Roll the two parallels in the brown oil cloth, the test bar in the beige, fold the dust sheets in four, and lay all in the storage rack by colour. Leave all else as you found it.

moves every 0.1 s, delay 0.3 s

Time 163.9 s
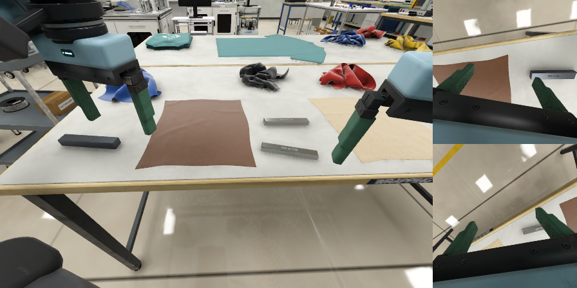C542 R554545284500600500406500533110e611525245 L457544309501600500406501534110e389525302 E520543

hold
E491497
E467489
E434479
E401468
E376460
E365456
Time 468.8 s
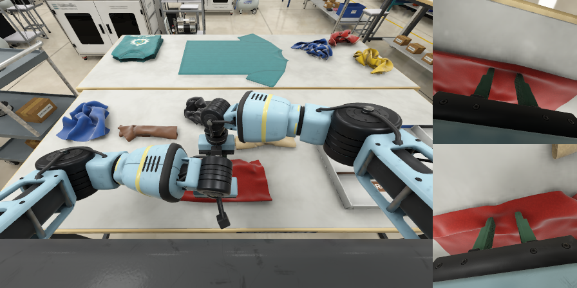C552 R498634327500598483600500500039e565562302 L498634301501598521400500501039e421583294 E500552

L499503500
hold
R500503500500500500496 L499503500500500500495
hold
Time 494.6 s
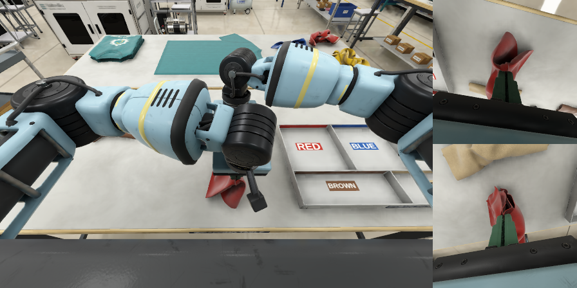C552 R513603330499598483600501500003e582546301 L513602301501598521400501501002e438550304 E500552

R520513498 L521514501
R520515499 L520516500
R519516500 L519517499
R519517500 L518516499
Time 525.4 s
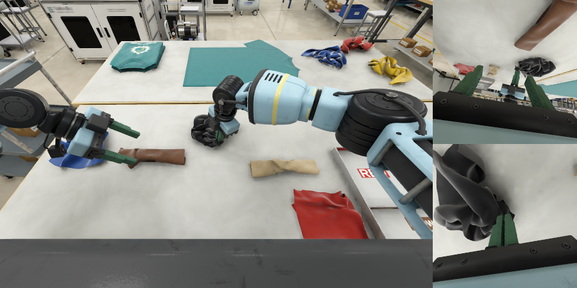C552 R501624352490599509555514418003e569555303 L444593318566574511483500599079e358552253 E500552

R497470502501499501500
R497466503502499501500
R498468502
R499468501501500501500
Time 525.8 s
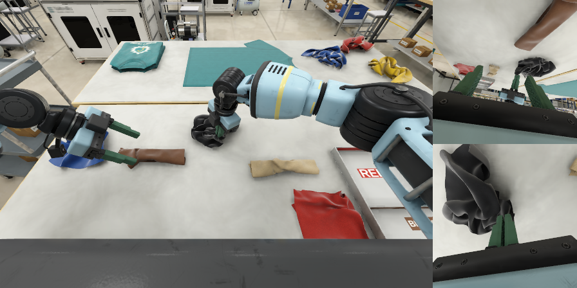C552 R501615353489599511556515419003e570550303 L444593318566574511483500599079e358552253 E500552

R499467501501499501500
R499467501502499501500
R498467501502499501500
R499467500502499501500
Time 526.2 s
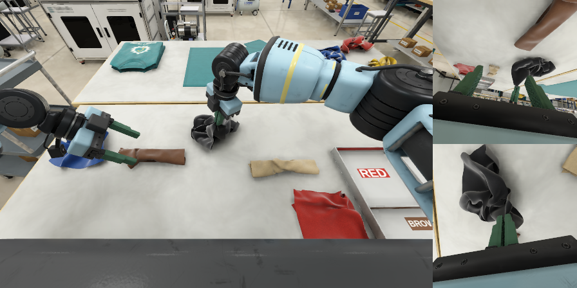C552 R500600353487598513557518420003e571543303 L444593318566574511483500599079e358552253 E500552

R500466499502499501500
R499465498502499501500
R498465496502499501500
R497465495503499502500
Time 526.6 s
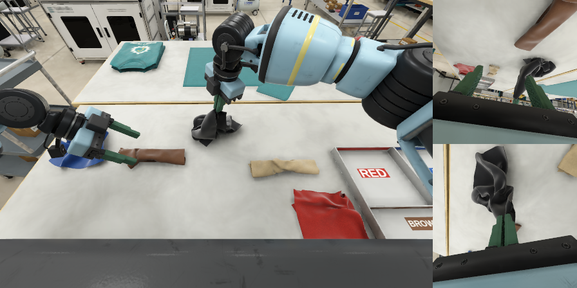C552 R500585353485598516558521421003e573536303 L444593318566574511483500599079e358552253 E500552

R498465494503499502500
R499465493503498501500e505481495
R499467492502498501500e503480495
R498467491502499501500
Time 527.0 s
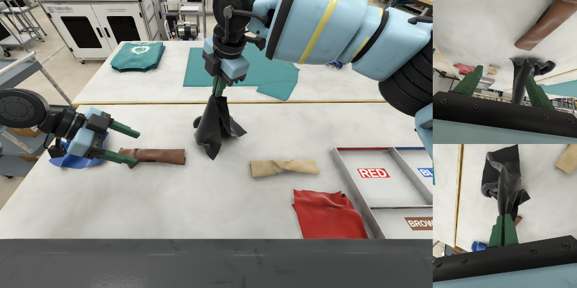C552 R499570351483597520558526423003e574528302 L444593318566574511483500599079e358552253 E500552

R499467491503499502500
R500468490
R500469490501498500500
R500469490500498500500
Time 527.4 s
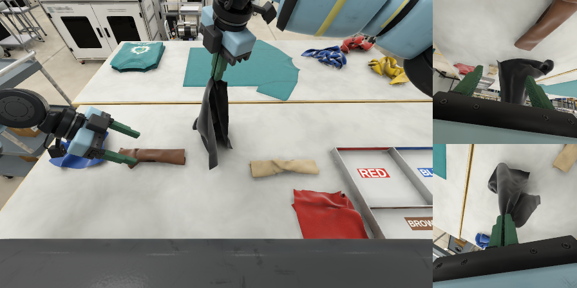C552 R498555347480595523560530426003e575520300 L444593318566574511483500599079e358552253 E500552

R500470489499498500500
R501471488499498500500
R502470487499498499500
R502469486499498499500
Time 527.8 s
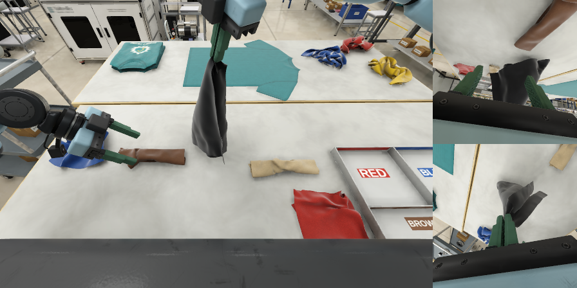C552 R498542343480595523561531427003e575514297 L444593318566574511483500599079e358552253 E500552

R501469484498497500500
R502469483498497500500
R505469483499498499500
R504470483499498499500
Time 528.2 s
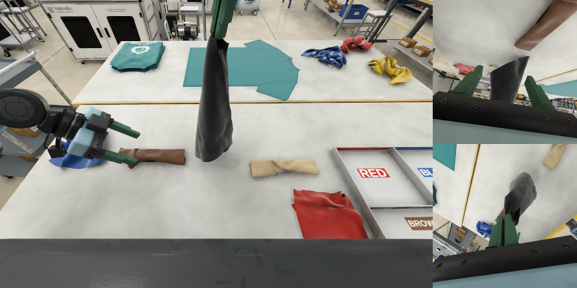C552 R499529337479596520564529429003e574507295 L444593318566574511483500599079e358552253 E500552

R503472483499498500500
R502479487499498500500
R502486492
R501493496
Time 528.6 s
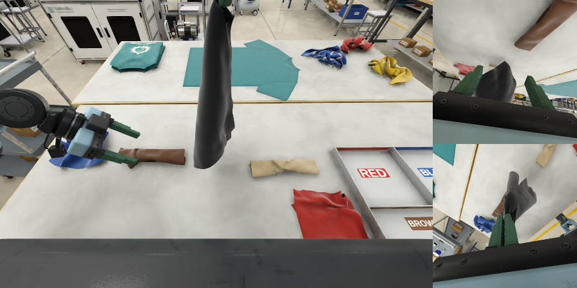C552 R501516329479596518567528431003e573501291 L444593318566574511483500599079e358552253 E500552

hold
hold
hold
hold
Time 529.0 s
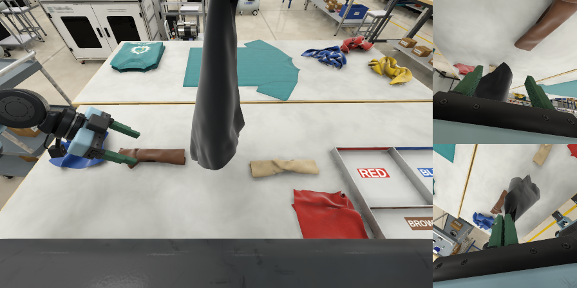C552 R501512327479596518567527431003e573499290 L444593318566574511483500599079e358552253 E500552

hold
hold
hold
hold
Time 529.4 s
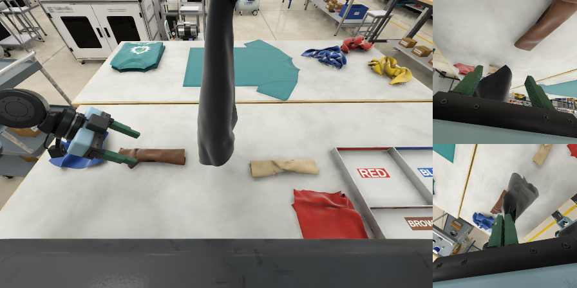C552 R501512327479596518567527431003e573499290 L444593318566574511483500599079e358552253 E500552

hold
hold
hold
hold
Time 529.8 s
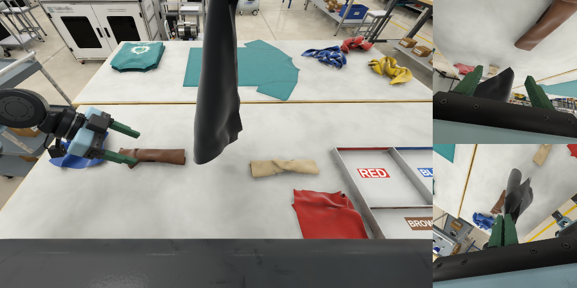C552 R501512327479596518567527431003e573499290 L444593318566574511483500599079e358552253 E500552

hold
hold
hold
hold
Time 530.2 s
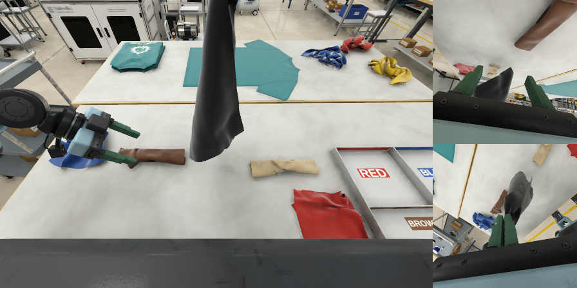C552 R501512327479596518567527431003e573499290 L444593318566574511483500599079e358552253 E500552

hold
hold
hold
hold
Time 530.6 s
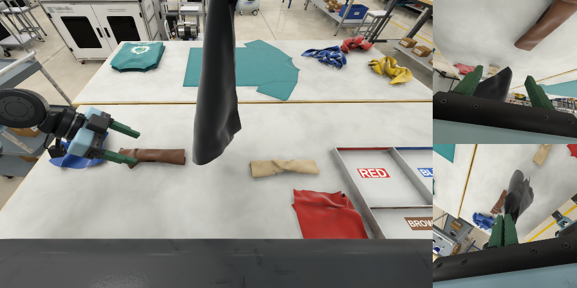C552 R501512327479596518567527431003e573499290 L444593318566574511483500599079e358552253 E500552

hold
hold
hold
hold
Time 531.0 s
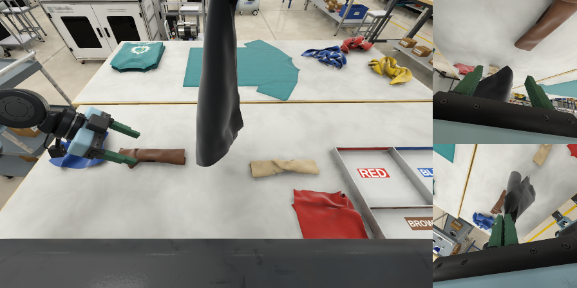C552 R501512327479596518567527431003e573499290 L444593318566574511483500599079e358552253 E500552

hold
hold
hold
hold
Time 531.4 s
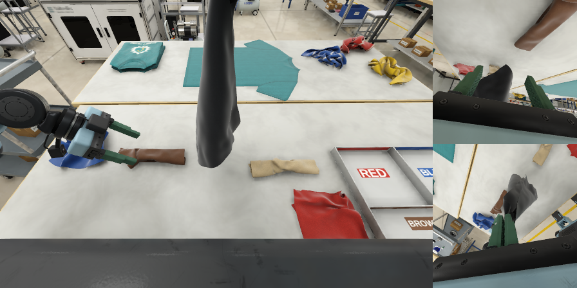C552 R501512327479596518567527431003e573499290 L444593318566574511483500599079e358552253 E500552

hold
hold
hold
hold
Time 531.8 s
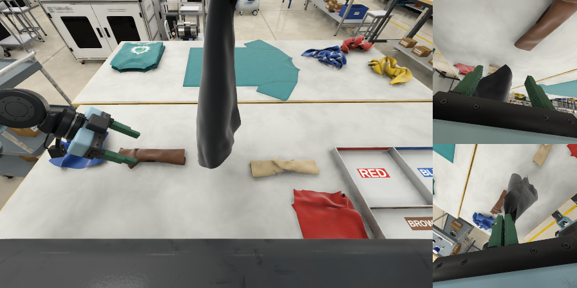C552 R501512327479596518567527431003e573499290 L444593318566574511483500599079e358552253 E500552

hold
hold
hold
hold
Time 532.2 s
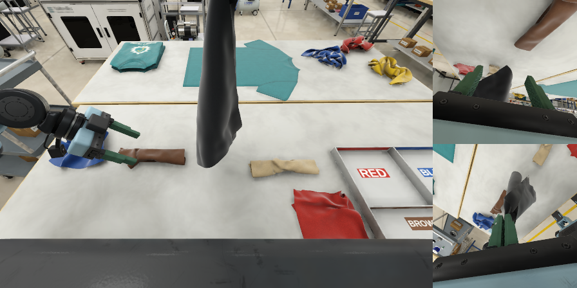C552 R501512327479596518567527431003e573499290 L444593318566574511483500599079e358552253 E500552

hold
hold
hold
hold
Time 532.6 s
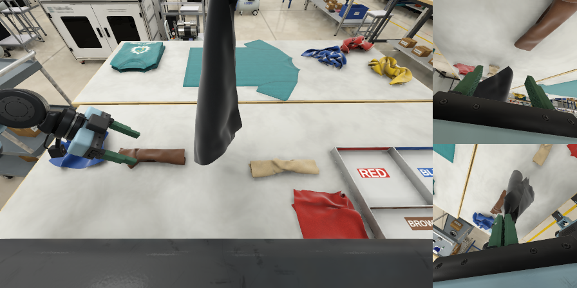C552 R501512327479596518567527431003e573499290 L444593318566574511483500599079e358552253 E500552

hold
hold
hold
hold
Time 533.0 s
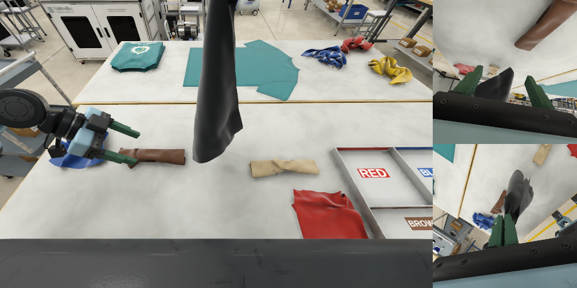C552 R501512327479596518567527431003e573499290 L444593318566574511483500599079e358552253 E500552

hold
hold
hold
hold
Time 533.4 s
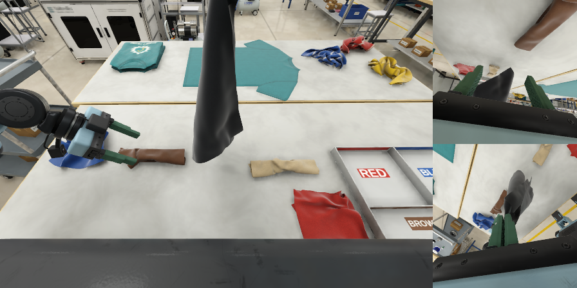C552 R501512327479596518567527431003e573499290 L444593318566574511483500599079e358552253 E500552

hold
hold
hold
hold
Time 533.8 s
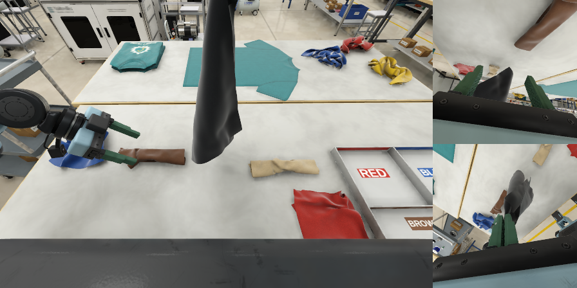C552 R501512327479596518567527431003e573499290 L444593318566574511483500599079e358552253 E500552

hold
hold
hold
hold
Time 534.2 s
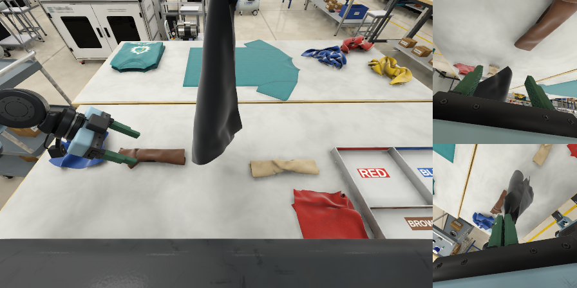C552 R501512327479596518567527431003e573499290 L444593318566574511483500599079e358552253 E500552

hold
hold
hold
hold
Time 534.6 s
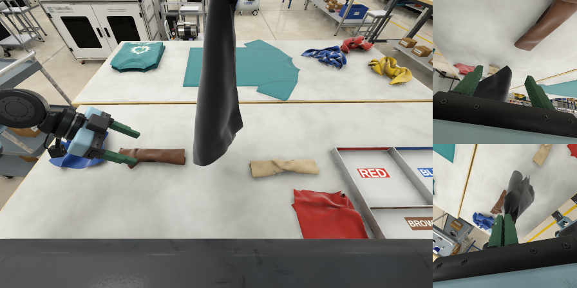C552 R501512327479596518567527431003e573499290 L444593318566574511483500599079e358552253 E500552

hold
hold
hold
hold
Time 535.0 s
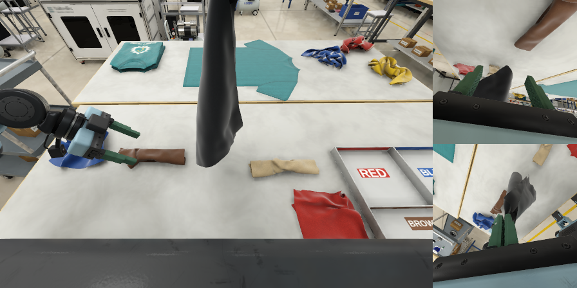C552 R501512327479596518567527431003e573499290 L444593318566574511483500599079e358552253 E500552

hold
hold
hold
hold
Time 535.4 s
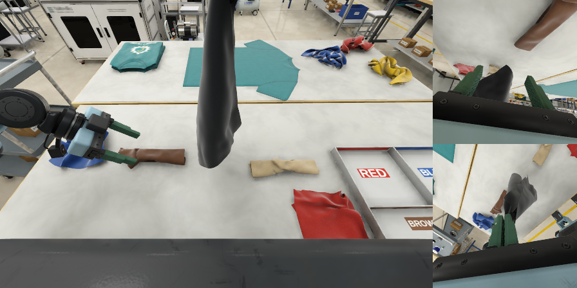C552 R501512327479596518567527431003e573499290 L444593318566574511483500599079e358552253 E500552

hold
hold
hold
hold
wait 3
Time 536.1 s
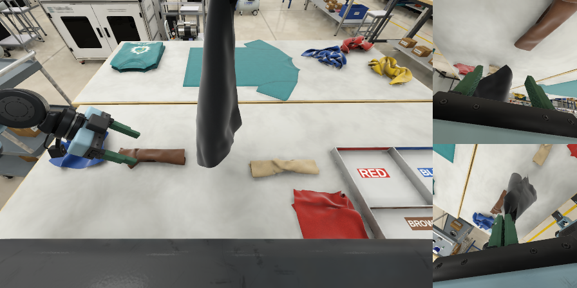C552 R501512327479596518567527431003e573499290 L444593318566574511483500599079e358552253 E500552

hold
hold
hold
hold
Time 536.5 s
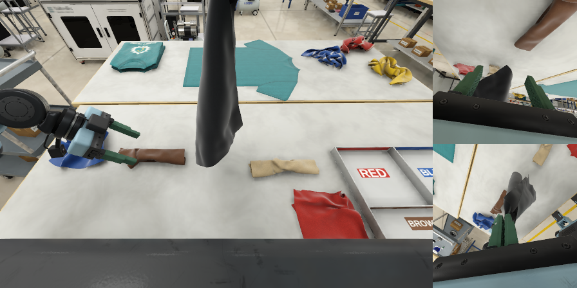C552 R501512327479596518567527431003e573499290 L444593318566574511483500599079e358552253 E500552

hold
hold
hold
hold
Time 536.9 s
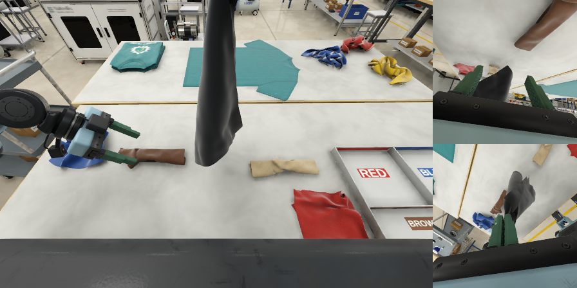C552 R501512327479596518567527431003e573499290 L444593318566574511483500599079e358552253 E500552

hold
hold
hold
hold
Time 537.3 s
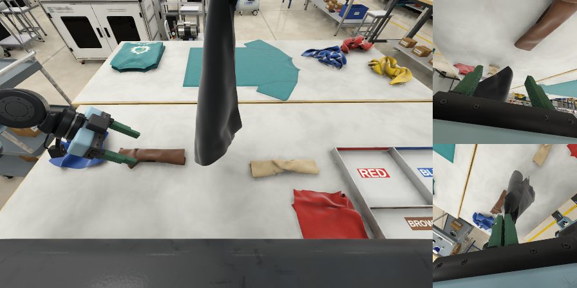C552 R501512327479596518567527431003e573499290 L444593318566574511483500599079e358552253 E500552

hold
hold
hold
hold
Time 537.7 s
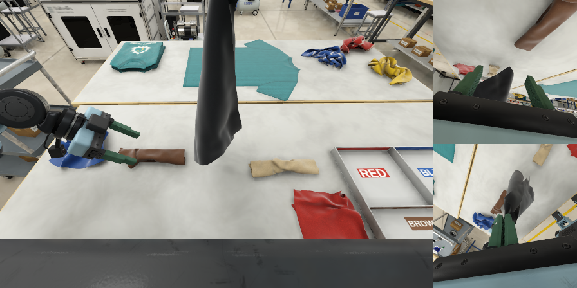C552 R501512327479596518567527431003e573499290 L444593318566574511483500599079e358552253 E500552

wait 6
R499500500500498500500 L501501501
R499500500501495499500 L502501502500501499504
R500500500502491498500e500495497 L504502502
R500499500502489498500e502492494 L506503502500501498500
R500499500503488498500 L507504502500502497500
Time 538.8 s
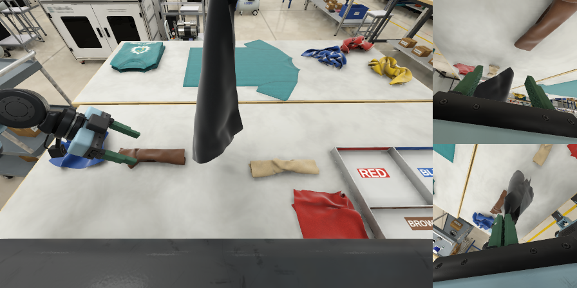C552 R501512327479596517569527433003e572499290 L445593318566574511483500599079e358553253 E500552

R500499499503487497500 L506503503500502497500
R500499499502487497500 L505504503500502498500
R500499500502487497500 L505504502500502498500
R500500500503487497500 L505504502500502498500
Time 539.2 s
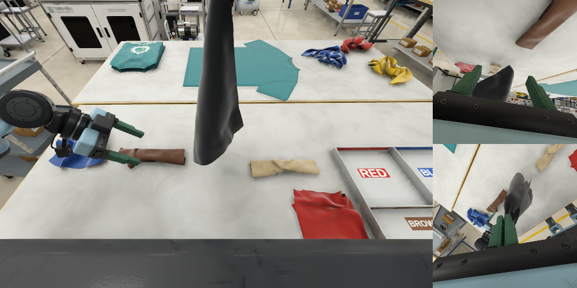C552 R501512327480596518580527447003e573497289 L447594319569571509486501599083e359554255 E500552

R500500499503488498500 L505504502501502498500
R500500498502488498500 L506504502501502498500
R500499498502487497500 L507504502500502497500
R500499499503487497500 L506504503500502497500
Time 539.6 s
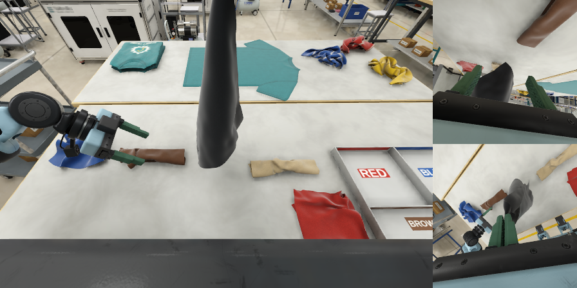C552 R501511326481597517590525464003e572497289 L449596320572569507489501599083e360556257 E500552

R500500499503487498500e502497498 L505504502500502498505
R501500499502487498500 L506503502500502498500
R501499498502487497500 L506503502500502498500
R500500499502488497500 L506504502500502498500
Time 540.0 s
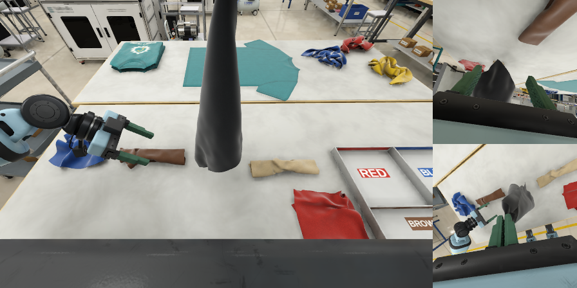C552 R501511326481597517596522483003e572497289 L452598321575566505492501600083e362558259 E500552

R499500499503488498500 L506503503500502498500
R500500499503487498500e502496497 L505503503500501497500
R501500499503487497500e502492494 L505503503501501497500
R500500499502487497500 L506503502501502498503
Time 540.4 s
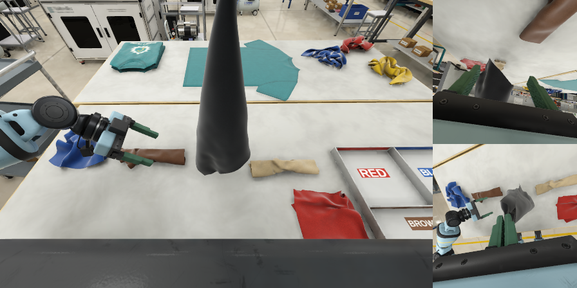C552 R501511325482597517598518502003e572497289 L455600322577564503495502600088e363560261 E500552

R500499499502487498500 L506503502500502498500
R500500501502487498500 L505504503500502498496
R500500500503488497500 L505504503500502498497
R500500499503488497500 L506504502500502498500
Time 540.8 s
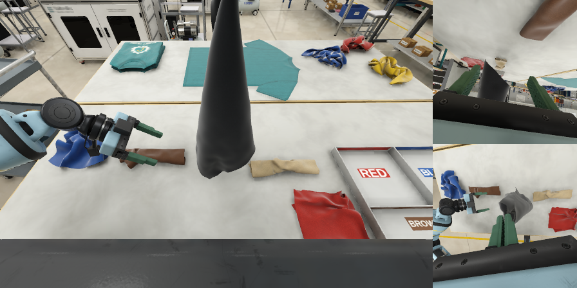C552 R501511325482597517596514523003e572495288 L457600323579561502498501600091e365562263 E500552

R500499499503487497500 L506505502500502497500
R500499500502487498500 L506505502500502497500
R499500499502488498500 L505504502500502498500
R500500499502491498500 L504503502500501499504
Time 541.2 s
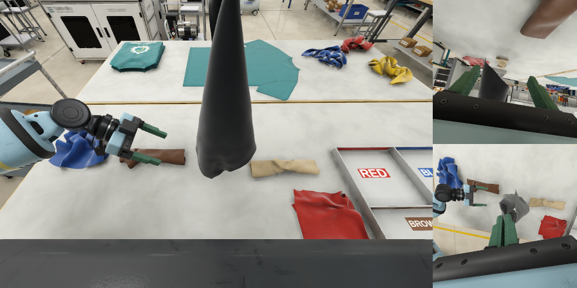C552 R501511325483597517591509541003e572496288 L460602324581559499501501600088e367565265 E500552

R500500499501494499500 L502502501500501499500
R500500499501497499500 L501501501500500499497
hold
R500500500500500500500
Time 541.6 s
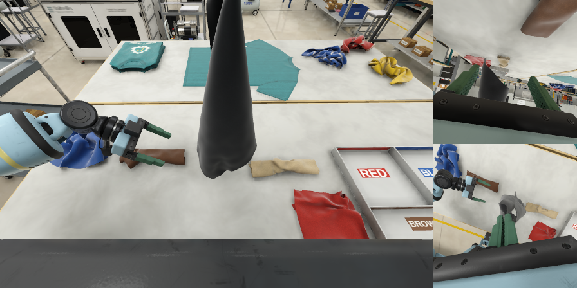C552 R501511324483597518583505555003e572496289 L462604325583556497503501600092e368567266 E500552

hold
hold
hold
hold
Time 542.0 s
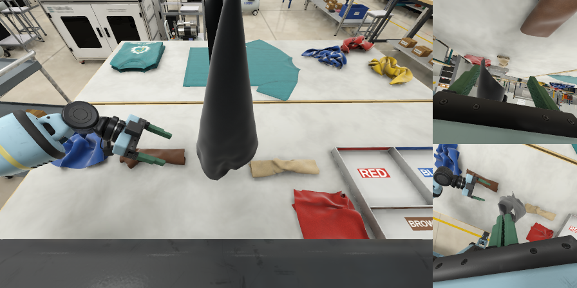C552 R501511324483597518582504557003e572496289 L462604325583556497503501600089e368567266 E500552

hold
hold
hold
hold
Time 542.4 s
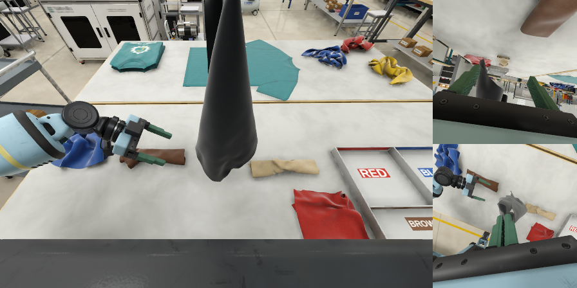C552 R501511324483597518582504557003e572496289 L462604325583556497503501600089e368567266 E500552

hold
hold
hold
hold
hold
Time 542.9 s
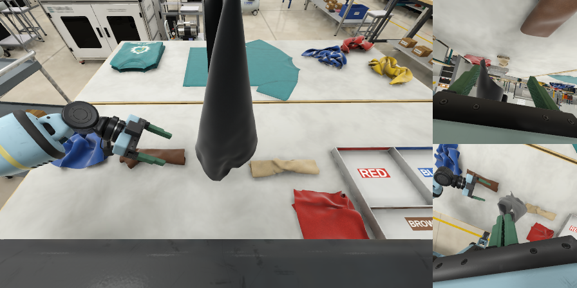C552 R501511324483597518582504557003e572496289 L462604325583556497503501600089e368567266 E500552

hold
hold
hold
hold
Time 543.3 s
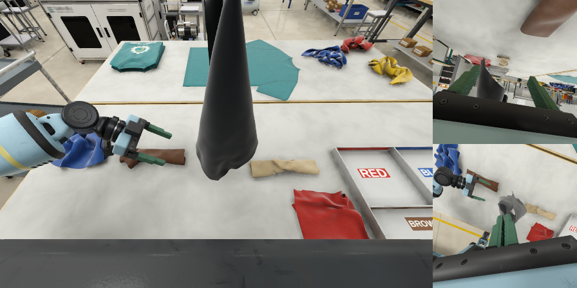C552 R501511324483597518582504557003e572496289 L462604325583556497503501600089e368567266 E500552

hold
hold
hold
hold
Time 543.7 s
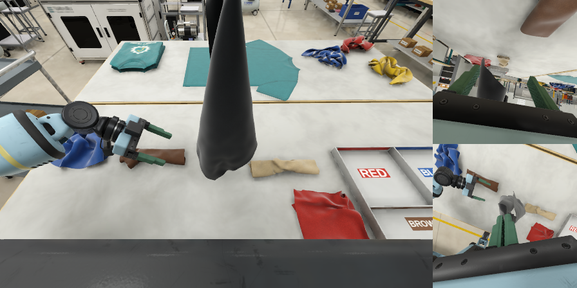C552 R501511324483597518582504557003e572496289 L462604325583556497503501600089e368567266 E500552

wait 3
R500500500500498500500e501496498 L502496499500501500500
R500500500501495499500e502495496 L505492498501501500503
R501499500501492499500 L510488496501501500500
R502500500501491498500 L513487494500502500496e502494506
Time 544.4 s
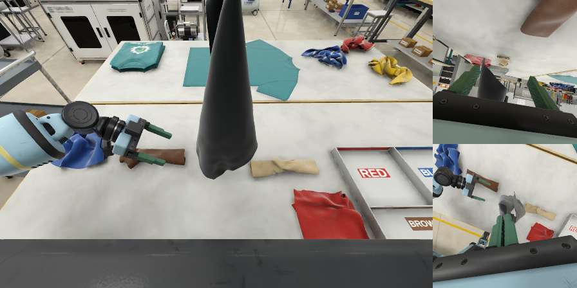C552 R501511324483597518582504557003e572496288 L462604325583556497503501600089e368566266 E500552

R501499500502490498500 L515484496500502499500
R501501500502489498500 L515485496500502499500
R501501501502489498500 L516489496500502499500
R501499501502490498500 L518491498500502499500
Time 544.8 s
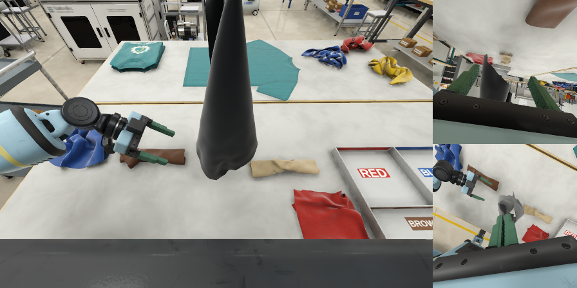C552 R501511324483597517575501566003e572496288 L466599323583556495505500600086e369564269 E500552

R500500500501492499500 L519495498500502500500
R500500500500495499500e500497498 L519498499500501500503
L520501499
R500499500501499500500 L521501499500500500495
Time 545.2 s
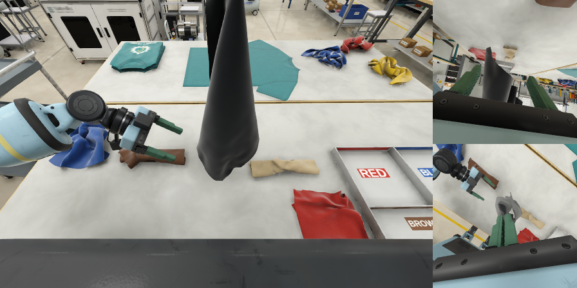C552 R501511325483597517564497577003e572496289 L474594322584554493508500600086e373565273 E500552

L522503499
L522504499e511501511
R500500500 L518505499e509500509
L513503500
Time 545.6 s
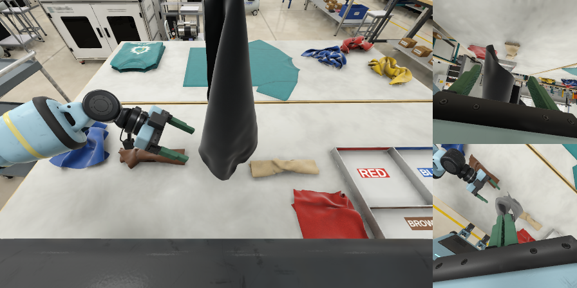C552 R501511325483597517561497579003e573496288 L483594322583555492509500600084e378566278 E500552

hold
L502500500
L500500500
hold
